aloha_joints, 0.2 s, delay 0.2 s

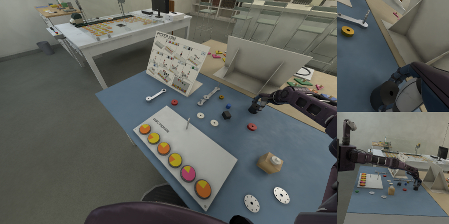R joints 88 50 -110 52 102 -35 1, 639 -395 37, 0 0 -100, 100 0 0, 43, tips 12 9 104, 20 64 106, 5 66 105, -8 33 55, -18 33 50. Torso joints 636. Base. Camera 126 11 512, 62 12 -78, 19 -98 0
[1.539, 0.865, -1.926, 0.906, 1.775, -0.618, 0.025, 0.54, 0.012, 0.009, 0.104, 0.020, 0.064, 0.106, 0.005, 0.066, 0.105, -0.008, 0.033, 0.055, -0.018, 0.033, 0.050, 0.636, 0.000, 0.000, 0.000]

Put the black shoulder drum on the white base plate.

[1.562, 0.874, -1.928, 0.925, 1.761, -0.636, 0.040, 0.30, 0.014, 0.034, 0.100, 0.019, 0.054, 0.104, 0.005, 0.055, 0.102, -0.008, 0.034, 0.053, -0.018, 0.033, 0.048, 0.636, 0.000, 0.000, 0.000]
